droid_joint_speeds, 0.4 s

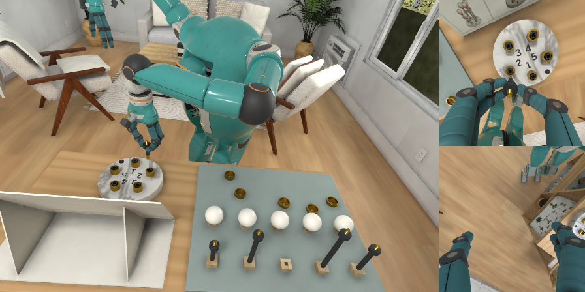R joints -20 135 45 106 131 -87 -54, 353 -305 325, 0 0 -100, 0 100 0, 126, tips 0 -75 146, 12 74 147, -12 74 147. L joints 85 59 -66 107 -86 93 0, 432 168 155, 0 0 -100, 41 -91 -1, 15, tips 0 16 145, 12 -17 146, -12 -16 146. Torso joints 487. Base. Camera 697 740 646, -56 -55 -62, -75 65 10

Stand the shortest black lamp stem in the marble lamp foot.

[0.00, 0.00, 0.00, 0.00, 0.00, 0.00, 0.00, 0.00, 0.000, 0.000, 0.000, 0.000, 0.000, 0.000, 0.000, 0.000, 0.000, 0.03, -0.45, -0.11, -0.27, -0.18, -0.08, 0.17, 1.00, 0.000, 0.000, 0.000, 0.000, 0.000, 0.000, 0.000, 0.000, 0.000, 0.000, 0.000, 0.000, 0.000]
